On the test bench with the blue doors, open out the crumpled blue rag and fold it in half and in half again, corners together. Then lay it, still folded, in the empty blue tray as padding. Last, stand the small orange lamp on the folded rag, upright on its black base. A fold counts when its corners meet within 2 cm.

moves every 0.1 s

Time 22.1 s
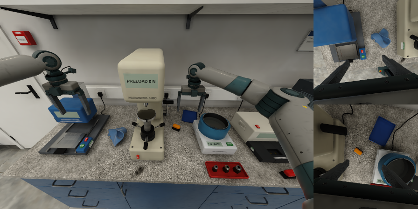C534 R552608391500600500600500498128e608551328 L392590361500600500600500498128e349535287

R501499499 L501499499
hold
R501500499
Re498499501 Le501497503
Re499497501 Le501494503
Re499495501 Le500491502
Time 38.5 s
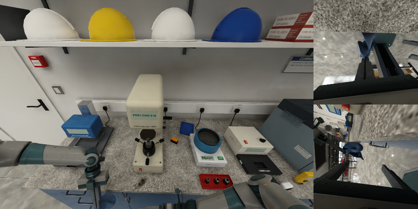C534 R481707286406534502534594500128e612631289 L424685288507587451599500515003e354578295

hold
hold
hold
hold
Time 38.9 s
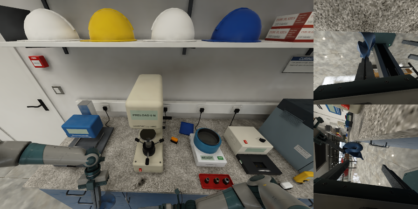C534 R481707286406534502534594499128e611632289 L424685289507587451599500515003e354578296

R501500499
hold
L501499499
R501499499
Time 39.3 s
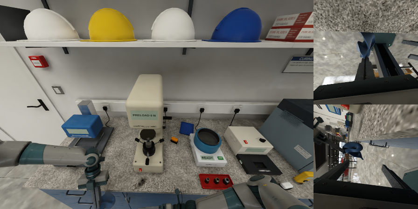C534 R481707286406534502534594499128e611632289 L424685289507587451599500515003e354578296

hold
hold
hold
hold
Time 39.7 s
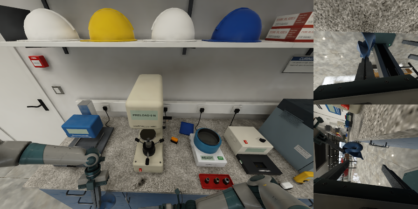C534 R481707286406534502534594499128e611632289 L424685289507587451599500515003e354578296

hold
hold
hold
hold
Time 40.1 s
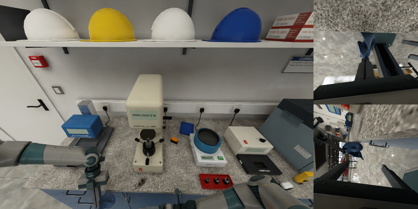C534 R481707286406534502534594499128e611632289 L424685289507587451599500515003e354578296

hold
hold
hold
hold
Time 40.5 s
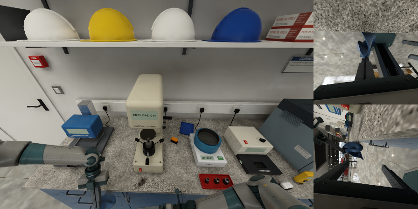C534 R481707286406534502534594499128e611632289 L424685289507587451599500515003e354578296

hold
R489496501489505500460
R478493503478510499460
R471491504471513499460
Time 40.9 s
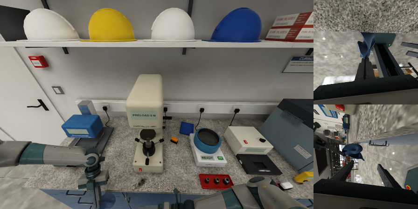C534 R477706287406535503534593485083e610633288 L424685289507587451599500515003e354578296

R470490504471513499460
R472490503473512499500e492537442
R471489503471513499500e485544427
R469489505468514499500e475544426
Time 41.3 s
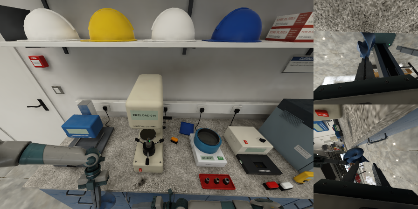C534 R469704288407537504532584457052e608644273 L424685289507587451599500515003e354578295

R468489507465516498500e464540435
R467490508463518497500e457534446
R466490508463518497500e453529456
R465490507463518497500e449525464
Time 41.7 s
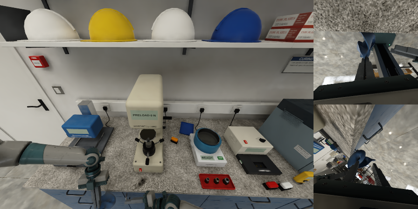C534 R456700290409542504522555420052e596655255 L424685289507587451599500515003e354578296

R464489506463518498500e447521470
R464488505463518498500
R463488505462518498500
R465488505464517498500
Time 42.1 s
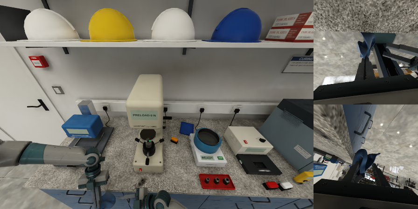C534 R445696292411546503506518402052e579662246 L424685289507587451599500515003e354578296

R475491503474512499500
R486494502485507499500
hold
hold
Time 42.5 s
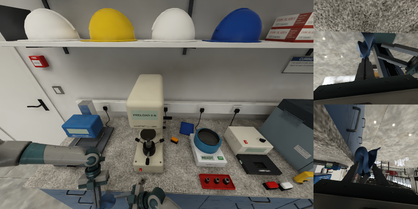C534 R440695293412547502498499400052e569663243 L424685289507587451599500515003e355578296

R501499499
hold
hold
hold
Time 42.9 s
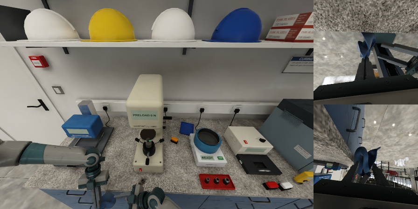C534 R440695293412547502498499400052e569663243 L424685289507587451599500515003e354578296

R501499498
hold
R501498498
hold
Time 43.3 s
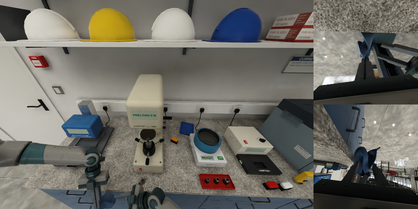C534 R440695293412547502498499400052e569663243 L424685289507587451599500515003e354578296

hold
R501499499
hold
hold
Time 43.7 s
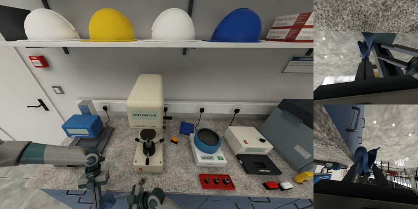C534 R440695293412547502498499400052e569663243 L424685289507587451599500515003e354578296

hold
hold
hold
hold
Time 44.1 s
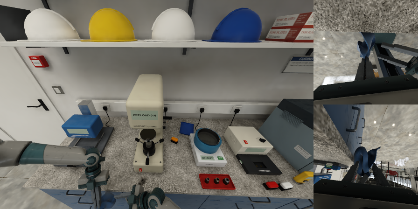C534 R440695293412547502498499400052e569663243 L424685289507587451599500515003e354578296

R491503497
R482507496501500500500
R475510495
R473512496
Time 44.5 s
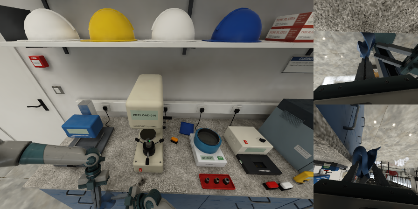C534 R434697292412547502498500400052e565664242 L424685289507587451599500515003e354578296

R475511498
R479510499e481500507
R486507499
hold
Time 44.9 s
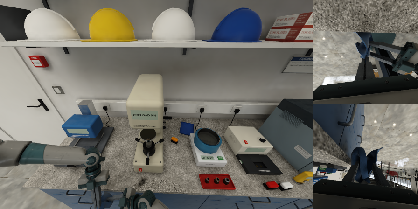C534 R428700292412547502498500400052e559664244 L424685289507587451599500515003e355578296

hold
hold
hold
hold
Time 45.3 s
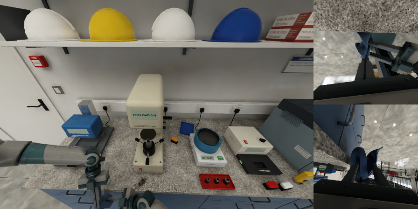C534 R427700292412547502498500400052e558664244 L424685289507587451599500515003e354578296

R501499499500500501497 L501499499500500500507
hold
hold
R501499499500500500497
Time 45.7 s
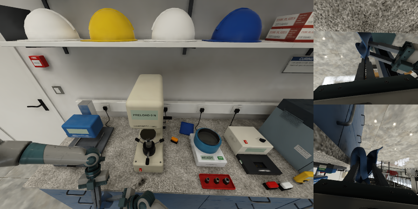C534 R427700291412547502498500400049e559664244 L424685289508587451599500515004e355578296

hold
R501499499500500500497
hold
R501499499500500500497
